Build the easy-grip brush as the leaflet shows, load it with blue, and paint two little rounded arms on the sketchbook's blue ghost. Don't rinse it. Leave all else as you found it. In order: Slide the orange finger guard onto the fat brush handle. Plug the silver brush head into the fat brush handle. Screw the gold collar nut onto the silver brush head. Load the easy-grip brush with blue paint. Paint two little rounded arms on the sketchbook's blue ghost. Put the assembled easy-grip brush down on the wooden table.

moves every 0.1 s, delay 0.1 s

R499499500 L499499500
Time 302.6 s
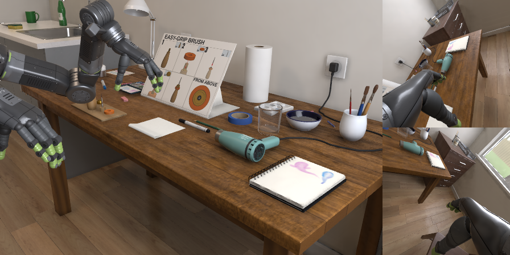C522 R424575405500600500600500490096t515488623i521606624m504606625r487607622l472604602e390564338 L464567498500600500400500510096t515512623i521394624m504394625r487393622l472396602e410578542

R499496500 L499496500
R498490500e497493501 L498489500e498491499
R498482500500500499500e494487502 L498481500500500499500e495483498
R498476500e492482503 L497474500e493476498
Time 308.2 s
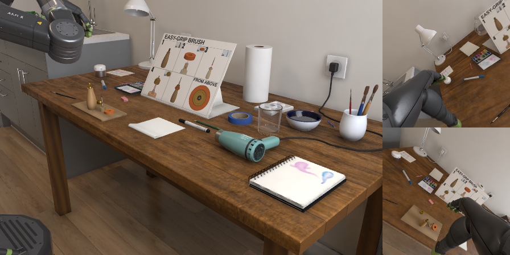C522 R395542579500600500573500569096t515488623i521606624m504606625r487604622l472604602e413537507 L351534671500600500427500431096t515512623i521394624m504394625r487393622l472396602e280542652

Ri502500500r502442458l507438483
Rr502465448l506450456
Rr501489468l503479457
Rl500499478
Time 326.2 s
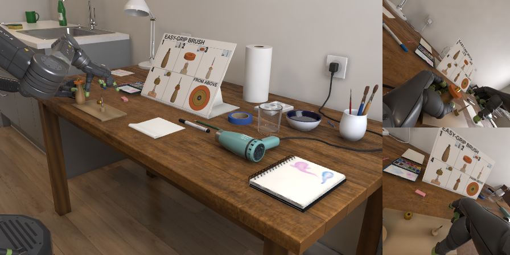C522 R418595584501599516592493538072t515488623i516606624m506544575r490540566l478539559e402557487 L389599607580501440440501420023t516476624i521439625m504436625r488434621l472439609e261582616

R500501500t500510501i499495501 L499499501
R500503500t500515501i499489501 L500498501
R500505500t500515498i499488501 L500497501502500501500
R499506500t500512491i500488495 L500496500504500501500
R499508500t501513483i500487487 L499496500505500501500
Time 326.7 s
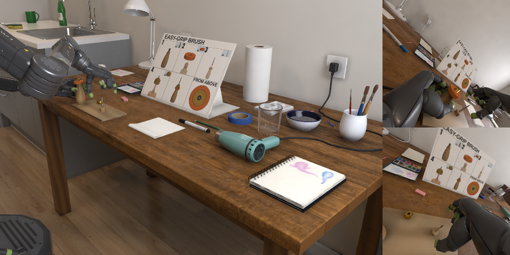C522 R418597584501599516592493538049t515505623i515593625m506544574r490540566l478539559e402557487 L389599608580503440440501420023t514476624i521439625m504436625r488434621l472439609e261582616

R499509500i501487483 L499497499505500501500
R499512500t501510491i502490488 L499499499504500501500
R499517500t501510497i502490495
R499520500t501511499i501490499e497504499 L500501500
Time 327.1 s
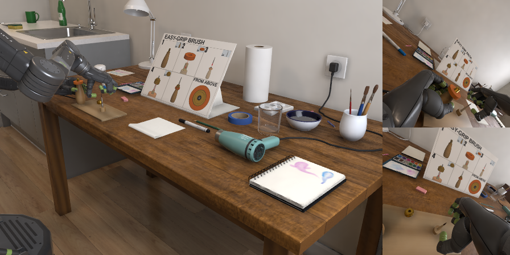C522 R418602584501599516592493538026t516519607i516576608m506544574r490540566l478539559e401559487 L388599607580508440440505421023t514476624i521439625m504436625r488434621l472439609e260583615

R499521500t501509500i501489500 L500501500
R500517499i500495500 Lt501490498i500504499m499504499
R499512499t500503500i500495500 L499500500
R499505500t499498500i500499500
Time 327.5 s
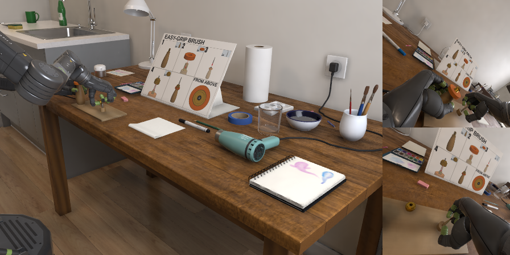C522 R418610583501599516592493538010t518529607i517565608m506544574r490540566l478539559e399561487 L389599607580508440440506421023t515476624i521439626m504436625r488434621l472439609e260583615

Rt500497499i501495499m500500499r500500498l501500499
Rt500501500i500498500m501500500r500500499l501500500
Rt500501500i500499500
Rt500504499i500497499m500500499r500500499l500500499
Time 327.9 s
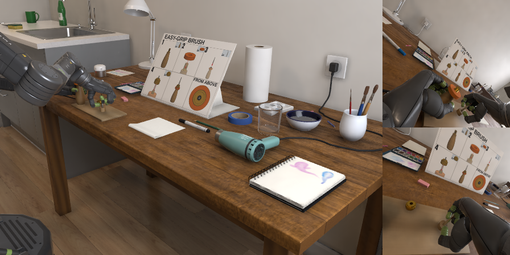C522 R418611584501599516592493538009t517529606i518562608m506543574r490540565l479539559e399562487 L389599607580508440440506421023t515475624i521439626m503436625r488434621l472439609e260583615

Rt501500500i500500499m499500501r500500501l500500501
Rt500502499i500498499m499500500r500500499l500501500
Rt500501501i500499501m500500501r500500501l500500501
Rt500504500i500496501
Rt500504501i500496501
Rt500504500i501495500
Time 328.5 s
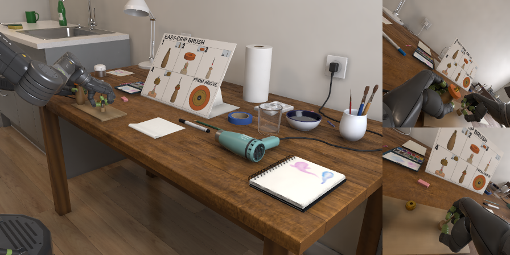C522 R418611584501599516592493538003t518533606i518559608m506543574r490540566l479539560e399562487 L389599607580508440440506421023t515475624i521439626m503436625r488434621l472439609e260583615

Rt500503500i501495500
Rt500503500i501495500
Rt500499500i500499500
Rt500500498i500498498m500500499r500500499l500500499
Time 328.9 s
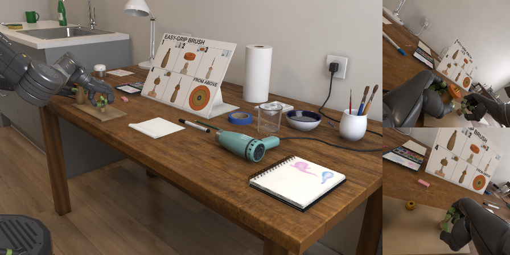C522 R418611584501599516592493538000t518536607i519554609m506543574r490540566l479539560e399562487 L389599607580508440440506421023t515475624i521439626m503436625r488434621l472439609e260583615

Rt500502497i500497497m500500497r500500497l501500497
hold
Rt501504499i501497499m500500497r500500497l501501497
Rm500500497r500500497
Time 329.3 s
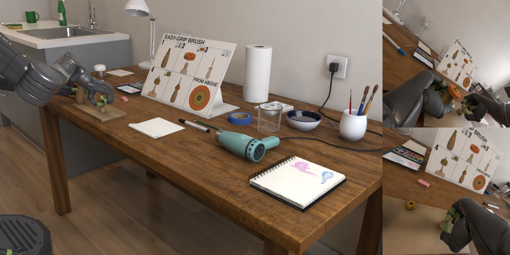C522 R418611584501599516592493538000t517536605i519553607m506543571r490540563l479539557e399562487 L389599607580508440440506421023t515475624i521439626m503436625r488434621l472439609e260583615

Rm500500497r500500497l500500498
Ri500496499m500500497r500500497l500500498 Lt501491498
Rm500500497l500500498
hold
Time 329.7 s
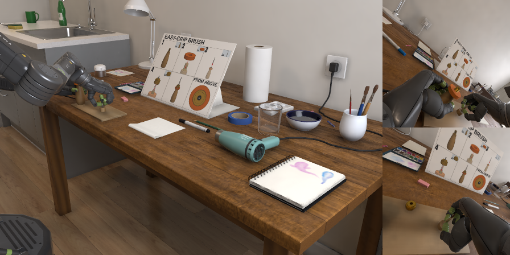C522 R418611584501599516592493538000t518536606i519553608m506543567r490540560l479540554e399562487 L389599607580508440440506421023t515475624i521439626m503436625r488434621l472439609e260583615

R500497500m500501498r500501498l500501499
R500495500
R500493501
R499491501m500500499r499502499l500501499
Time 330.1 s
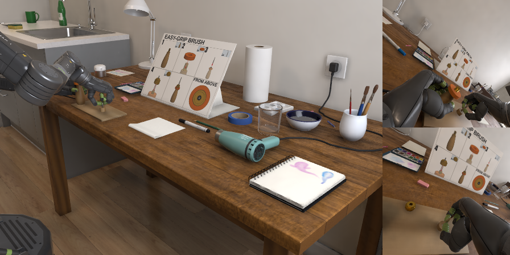C522 R418610584501599516592493538000t518536606i519553608m506544565r490541558l478541553e399561486 L389599607580508440440506421023t515475624i521439626m503436625r488434621l472439609e260583615

R499488501
R498477502
R496461503
R489453508e510489513
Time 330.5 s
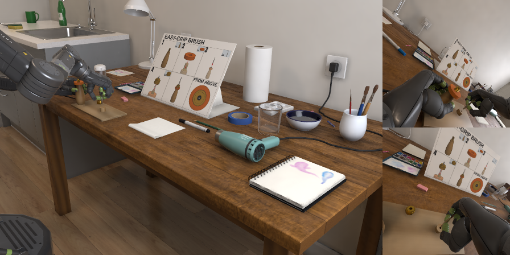C522 R417603584501599516592493538000t518536606i519553608m506544564r490543557l478542552e400560487 L389599607580508440440506421023t515475624i521439626m503436625r488434621l472439609e260583615

R481456516e508492524
R472463524e504498535
R467471528
R462479531
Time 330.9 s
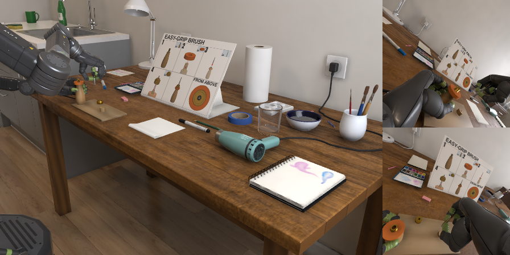C522 R409586591501599516592493538000t518536606i519553608m506544564r490543557l478542552e403557496 L389599607580508440440506421023t515475624i521439626m503436625r488434621l472439609e260583615

R460489531
R462497529
R471501522e489504530
R482501514
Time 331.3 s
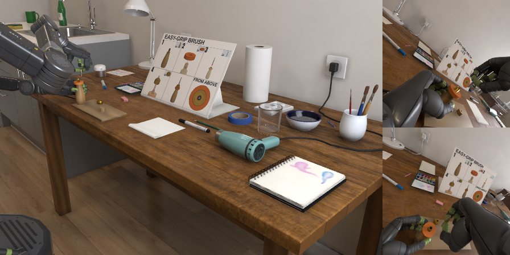C522 R392582605501599516592493538000t518536606i519553608m506544564r490543557l478542552e397561517 L389599607580508440440506421023t515475624i521439626m503436625r488434621l472439609e260583615

R492500506
R498500501
hold
hold
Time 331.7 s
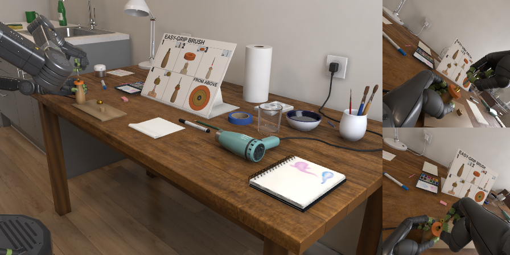C522 R390582607501599516592493538000t518536606i519553608m506544564r490543557l478542552e397561520 L389599607580508440440506421023t515475624i521439626m503436625r488434621l472439609e260583615

Lt501491498i500505498
hold
R500499499 Lm501505498
hold
hold
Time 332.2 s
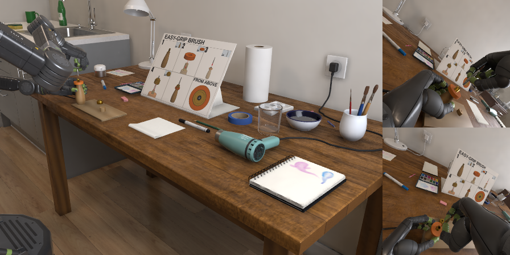C522 R390582606501599516592493538000t518536606i519553608m506544564r490543557l478542552e397561520 L389599607580508440440506421023t516475624i521439625m504436625r488434621l472439609e260583615

R500500499
hold
hold
R498502500502500499500
R497505500503500498500
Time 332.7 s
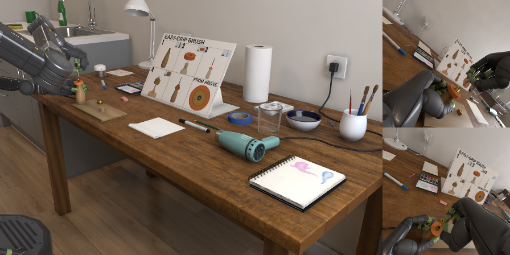C522 R390583606501599516592493538000t518536606i519553608m506544564r490543557l478542552e397561519 L389599607580508440440506421023t516475624i521439625m504436625r488434621l472439609e260583615

R497505500
hold
hold
hold
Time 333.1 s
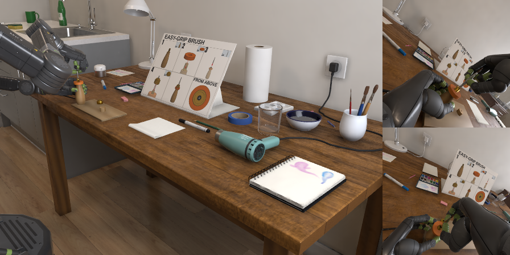C522 R390584607503598518592490538000t518536606i519553608m506544564r490543557l478542552e396562518 L389599607580508440440506421023t516475624i521439625m504436625r488434621l472439609e260583615

R499501500t500503499i501496497
R499502500
R500502499
R500502499
R500502499
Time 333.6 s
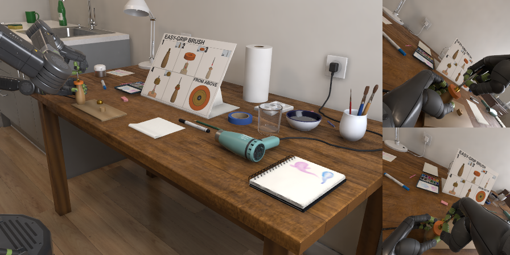C522 R389585607503598518592490538000t517536606i519552607m506544564r490543557l478542552e396562518 L389599607580508440440506421023t516475624i521439625m504436625r488434621l472439609e260583615

hold
R500500500
Ri500497499
Rt500502499i500498499m500500501r500499501l501499501
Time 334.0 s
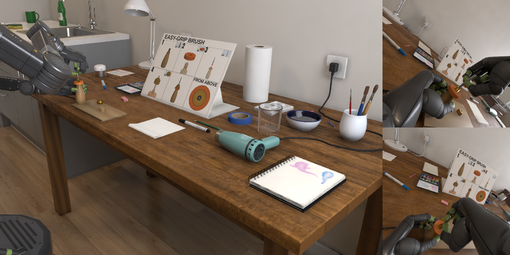C522 R390586607503598518592490538000t517536606i519552607m506544564r490543557l478542552e396563518 L389599607580508440440506421023t516475624i521439625m504436625r488434621l472439609e260583615

Rm500500502r500499502l501499502
R499500499m500500503r500499502
R499501499r500500502
R500502499
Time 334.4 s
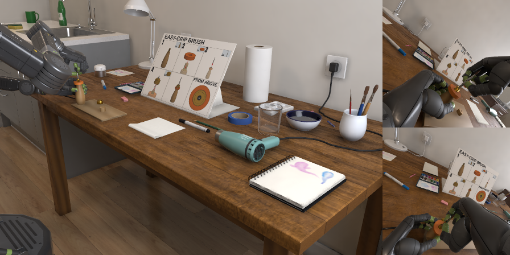C522 R390586607503598518592490538000t517535606i519553608m507544566r490541559l479541554e396563518 L389599607580508440440506421023t516475624i521439625m504436625r488434621l472439609e260583615

R500502500
R500501500
hold
hold
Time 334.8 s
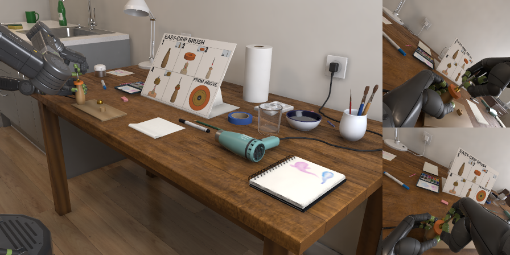C522 R390587607503598518592490538000t517535606i519553607m507544567r490542560l479541554e395563517 L389599607580508440440506421023t516475624i521439625m504436625r488434621l472439609e260583615

Rt501506498i501494497m500500501l500500501
R500501500t502512495i502490494m500499500
R500502500t502517490i503485489m500500498r500500498l500500499
R501503500t503518489i504484488m500500497r500501497l500501498
R501504500i503483488
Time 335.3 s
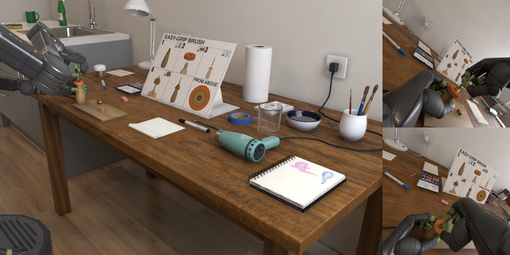C522 R390587607503598518592490538000t518536606i519553608m507544567r490542560l478541554e395563517 L389599607580508440440506421023t516475624i521439625m504436625r488434621l472439609e260583615

R500505499m500501498r500501498l500501498
R500506499m500501498r500501498
R500507500
R500508500
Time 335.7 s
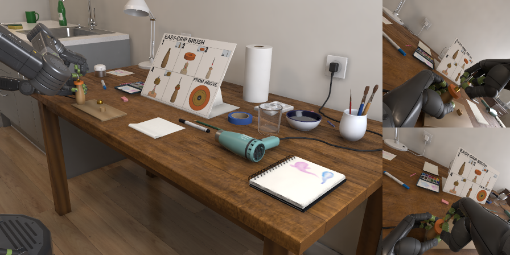C522 R390588607503598519592490538000t518536606i519553607m507545564r490543557l478542552e395564517 L389599607580508440440506421023t516475624i521439625m504436625r488434621l472439609e260583615

R499507500 Lr501502499
hold
hold
R500506499
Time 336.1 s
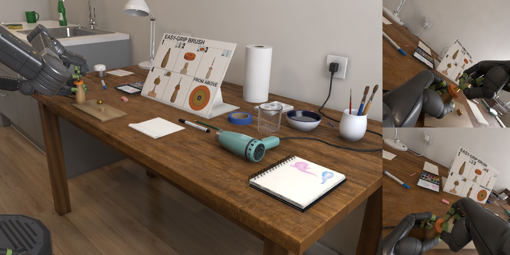C522 R390589607503598519592490538000t518536606i519553607m507545563r490543556l478542551e395564517 L388599607580508440440506421023t516475624i521439625m504436625r488434621l472439609e260583615

Lr500501500
R500503500
R500501500
hold
R499501500
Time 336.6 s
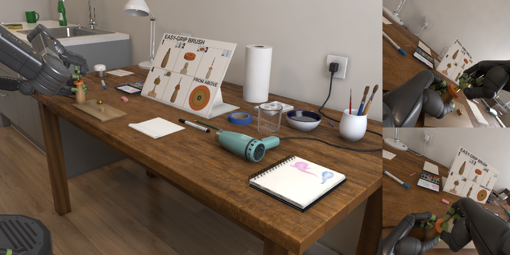C522 R390589607503598518592490538000t518536606i519553608m507545563r490543556l478542551e395564517 L389599607580508440440506421023t516475624i521439625m504436625r488434621l472439609e260583615

R499501500
hold
Rt503520488i504482487
R500502500t503521486i504481485
R500503499
R500504499
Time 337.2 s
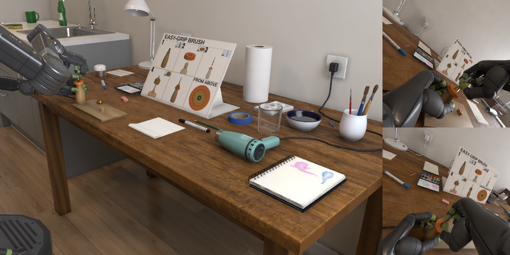C522 R390589607503598518592490538000t518536606i519553608m507545563r490543556l478542551e395564517 L389599607580508440440506421023t516475624i521439625m504436625r488434621l472439609e260583615

R500505499
R500507500
hold
R500508500
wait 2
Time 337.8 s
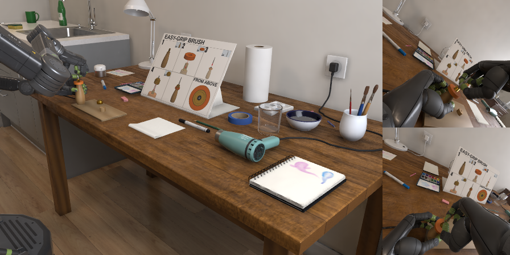C522 R390589607503598519592490538000t518536606i519553607m507545563r490543556l478542551e395564517 L388599607580508440440506421023t516475624i521438625m504436625r488434621l472439609e260583615

R500504499t502520489i504482487
R500502499t502517491i503484489l501500499
R500500500t502515493i503486491
R500498500t502513493i503487492
R500497500t501512494i502488493
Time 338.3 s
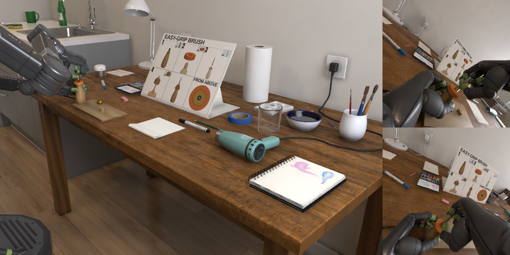C522 R390589607503598518592490538000t518536606i519553608m507545563r490543556l478542551e395564517 L389599607580508440440506421023t516475624i521439625m504436625r488434621l472439609e260583615

R500497500t501510495i502490494
Rt500506497i501494496m500500499
R499497499t501505498i501495497
Ri501496497
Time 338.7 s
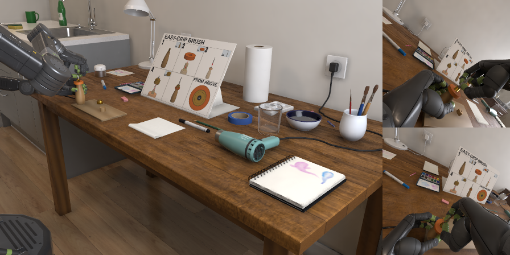C522 R390589607503598518592490538000t517536607i519552608m507545562r490543556l478542551e395564517 L389599607580508440440506421023t516475624i521439625m504437625r488434621l472439609e260583615

hold
Rt500504498 Lt500488498i499506499m500505498
R500498500500501500500t500501499i500498499 Lt501480495i499511497m500508497r500502499
Rt500499500i500500501 Lt502473492i499514496m500509496r500503499
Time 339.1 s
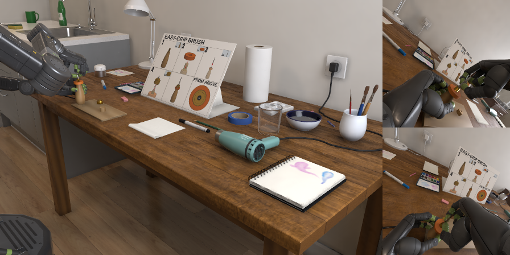C522 R390588607503598518592490538000t518536607i519553608m507545562r490543556l478542551e395564517 L389599607580508440440506421022t516475624i521439625m504437625r488435621l472439609e260583615

Rt500498500i500501500 Lt502473491i499514495
Rt500498500i500502499 Lt501472491i499515495m501511496
R499498499500499500500t500497500i500502499
R499495499i500502500e504496500
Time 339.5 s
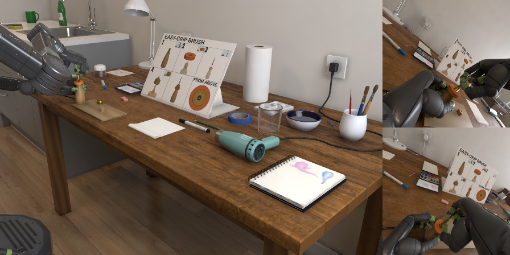C522 R390588607503598518592490537001t518534607i519555608m507545562r490543556l478542551e395564517 L389599607580508440440506421021t516474624i520440626m504437625r488435620l472439609e260583615

R499477499500499500500t500493501i499509500m500499504r500499502l500499501e507490506
R500459500500499500500t500498500i499505500m500499506r500500503l501497503e509485512
R503456500499496500500t500494500i499508499m500500506r500499504l500499504e511482511
R507466501498492499500t499494499i499508499m500500506r500497504l500499503
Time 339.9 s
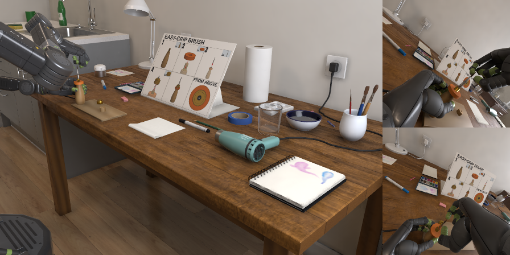C522 R390575607503598518591490540010t517528607i518562608m507544568r490542559l479540553e398558521 L389599607580508440440506421021t516474625i520440626m505438625r488435620l472439609e260583615

R511482500498487499500t499495499m500500506r500497504l500500505
R515493500497483499500t500499499r500498504
R517499499497482499500t500501500r500500502l501500504
R516500500497482499500r500500502
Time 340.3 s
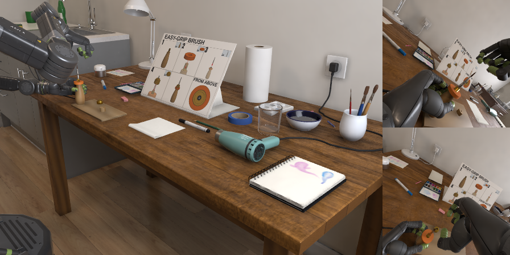C522 R395571607501599514582491557018t517524606i517569607m507544573r490539564l478539558e402554518 L389599607580508440440506421021t516474625i520440626m505438625r488435620l472439609e260583615

R515500500497482499500
R515500500496481499500r500501502
R515500500496481499500
R515500501497482499500
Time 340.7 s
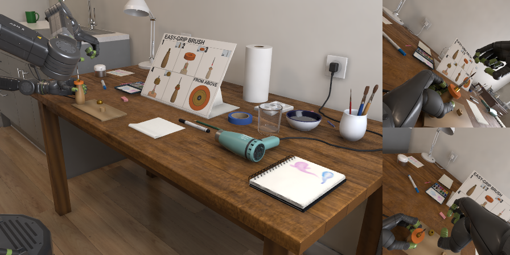C522 R401571607499600509563494577017t517524607i517569607m507544574r490540566l479539560e406550511 L389599607580508440440506421021t516474625i520440626m505438625r488435620l472439609e260583615

R515500501497482499500
R514500501497481499500
R514500500497482498500e507488494
R514501500497482498500e506488495
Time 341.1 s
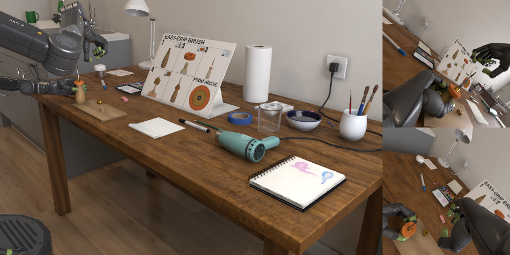C522 R407572607499600504540497592017t517524607i517569607m507544574r490540566l479539560e409546508 L389599607580508440440506421021t516474625i520440626m505438625r488435620l472439609e260583615

R512501500498485499500m500500501
R509499500499489500500
R504499500 Lt500472490
hold
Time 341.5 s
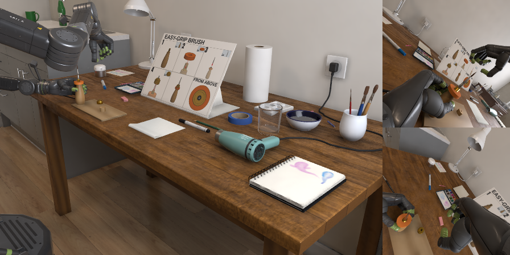C522 R412572607500600501522499598017t517525607i517569607m507544574r490540566l479539560e411542507 L389599607580508440440506421021t516474625i520440626m505438625r488435620l472439609e260583615

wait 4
Li500516494m500511495r500501500
hold
hold
Rt500499501i499501502
Rt501494508i499509511m499501511
Rt501482516i501522517m498509531
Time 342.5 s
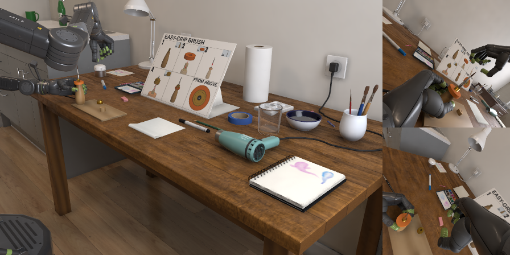C522 R412572607500600501522499598019t517524607i517571609m507544575r490540566l479539560e411542507 L389599607580508440440505421020t516474624i521440626m504437625r488435621l472439609e260583615

Rt500471515i505530513m499537546
Rt500472508i506522505m501559536
Rt498482501i506509500m502544517 Lt499473491r500502500
Ri503504499m501526502
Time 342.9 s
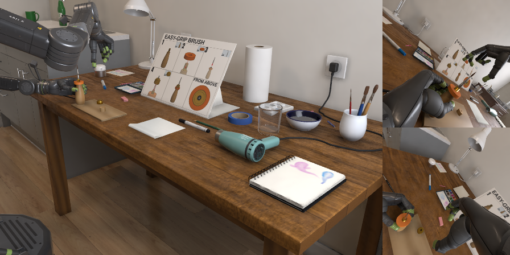C522 R412572607500600501522499598080t517495625i521602625m505579624r490540566l479539560e411542507 L389599607580508440440505421020t516474624i521440626m504437625r488435621l472439609e260583615

Rt498497499m500510499
hold
hold
R497515500t500505501i500494501m500494500
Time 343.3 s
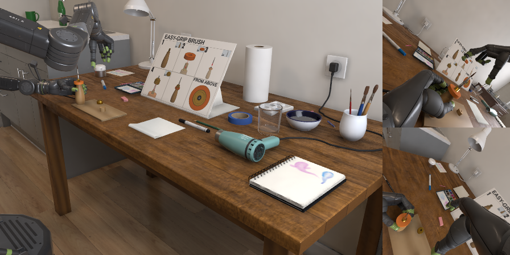C522 R412572607500600501522499598096t515488623i524606624m506606625r490540566l479539560e411542507 L389599607580508440440505421021t516474624i521440626m504437625r488435621l472439609e260583615

R495532500t500511501i500488501m500488500
R494542499t500512501i500488500m500488500
R495542499t500513500i500489500m500488500
R495542499t499512500i500488500m500488500
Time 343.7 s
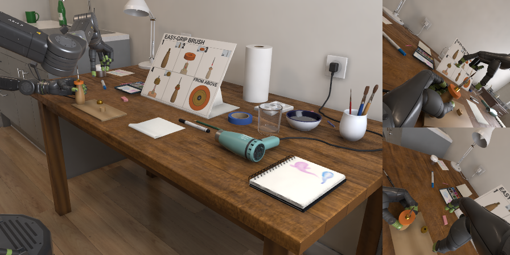C522 R411583607500600501522499598082t516498624i523594625m506595625r490540566l479539560e409547505 L389599607580508440440505421021t516474624i521440626m504437625r488435621l472439609e260583615

R494541500t499513500i500488500m500488500
R495532500t500502500i501500500m500499500
R496523500t501509500i500498500m500497500r500500499l500500499
R498511500t500501500i500497500m500497500r500499500l500499500
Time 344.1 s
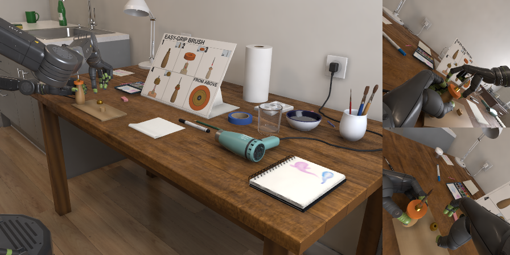C522 R409600607500600501522499598056t515511624i524582625m506583625r490540566l479539560e405554504 L389599607580508440440505421021t516474624i521440626m504437625r488435621l472439609e260583615

R498504500t500504500m500495500r500499500
Rt500502500i500499500m500499500r500500501
Rt501514498i500494499m500494498r500501498l500501498
R500500500t500501500i500497500m500497500r500501500l500501500
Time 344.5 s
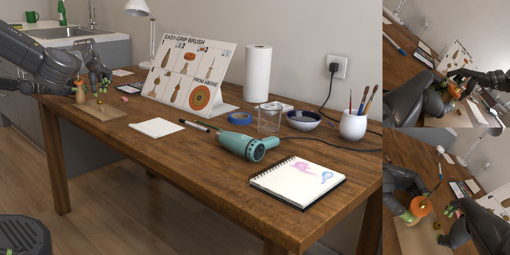C522 R408603607500600501522499598050t515515624i524579625m506579625r490540566l479538560e404555504 L389599607580508440440505421021t516474624i521440626m504437625r488435621l472439609e260583615

R500508500t500501500m500499500
R499516500t500505500i500496500m500497500r500500499l500500499
R499518499t499500500i500498500m500498500r500500501l500499500
R499514500t500503500i500498500m500498500r499500500
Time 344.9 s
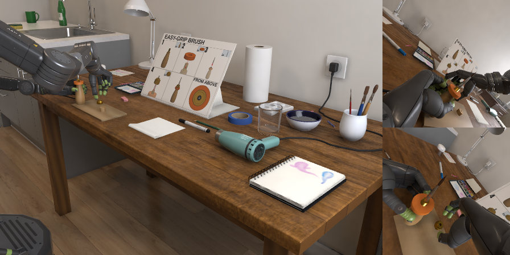C522 R408607607500600501522499598037t515523624i524574625m506575625r490540565l478539559e403557504 L389599607580508440440506421021t516474624i521440626m504437625r488435621l472439609e260583615

R499509500t500496500i500501500r500500501
R499504500
R499501500
Rl501501500
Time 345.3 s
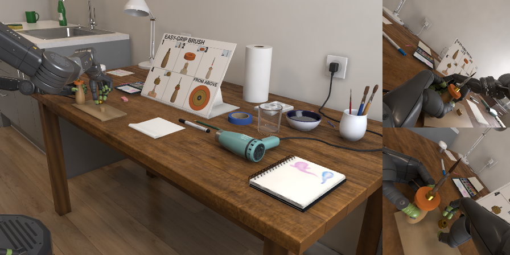C522 R408611607500600501522499598039t515520624i524574625m506574625r490540566l478538559e402558504 L389599607580508440440505421021t516474624i521440626m504437625r488435621l472439609e260583615

hold
hold
R500499500500498500500m500501500 Lt498472491r500503499
R500500500t500505500i500498500m500498500r500500499
Rt500502500m500499500r499500500
